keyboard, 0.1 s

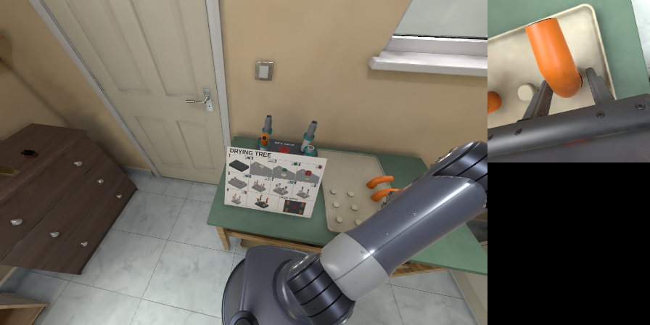R 645 734 241, 40 91 -7, -18 0 -98, 52. Base. Head 10 51. Camera 769, 0 77 63, 100 0 0

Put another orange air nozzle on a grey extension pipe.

> x40
